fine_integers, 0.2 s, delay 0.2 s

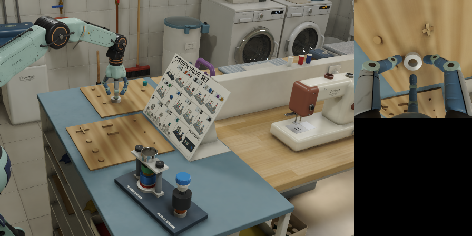R 580 325 45, 0 0 -100, 73 -68 0, 52, tips 0 -35 146, 29 17 146, -29 17 145. Base. Camera 102 -1386 902, 37 79 -48, 92 -39 6
58037,32458,4542,-28799,-12461,18,5223,0,-3538,14610,2891,1680,14613,-2891,1698,14546,0,0,0

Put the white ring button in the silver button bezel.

57997,32566,3026,-28798,-12463,-5,5592,0,-3612,14711,3078,1828,14612,-3121,1797,14645,0,16,0
